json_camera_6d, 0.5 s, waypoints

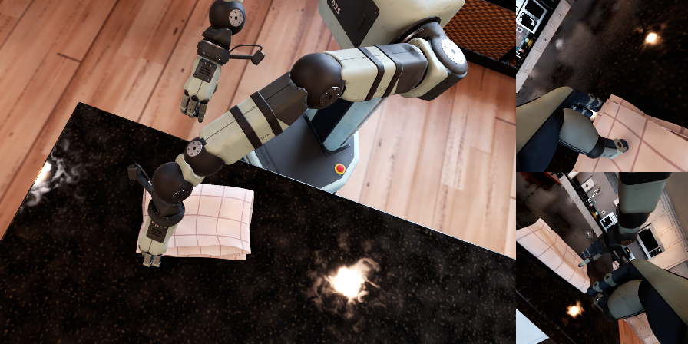R -125 -119 800, -32 60 74, -24 70 -67, 0, tips 12 40 98, 21 42 106, 3 38 104, -11 42 102. L -211 137 806, -10 21 97, 38 -90 23, 63, tips 15 -7 105, 18 -82 106, 3 -83 105, -11 -84 102. Camera 1765, 13 -31 -94
{"right": {"position": [-0.125, -0.119, 0.800], "rotation": [0.919, 0.386, 0.083, -0.236, 0.704, -0.670], "gripper": 0.000, "thumb": [0.012, 0.040, 0.098], "index": [0.021, 0.042, 0.106], "middle": [0.003, 0.038, 0.104], "ring": [-0.011, 0.042, 0.102]}, "left": {"position": [-0.211, 0.137, 0.806], "rotation": [-0.921, -0.390, -0.015, 0.376, -0.897, 0.230], "gripper": 0.063, "thumb": [0.015, -0.007, 0.105], "index": [0.018, -0.082, 0.106], "middle": [0.003, -0.083, 0.105], "ring": [-0.011, -0.084, 0.102]}}

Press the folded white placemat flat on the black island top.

{"right": {"position": [-0.125, -0.119, 0.800], "rotation": [0.918, 0.387, 0.084, -0.236, 0.705, -0.669], "gripper": 0.001, "thumb": [0.008, 0.036, 0.099], "index": [0.021, 0.042, 0.106], "middle": [0.002, 0.041, 0.105], "ring": [-0.011, 0.042, 0.102]}, "left": {"position": [-0.209, 0.136, 0.789], "rotation": [-0.922, -0.388, -0.009, 0.376, -0.898, 0.228], "gripper": 0.056, "thumb": [0.016, -0.014, 0.105], "index": [0.018, -0.085, 0.105], "middle": [0.004, -0.083, 0.105], "ring": [-0.011, -0.083, 0.102]}}
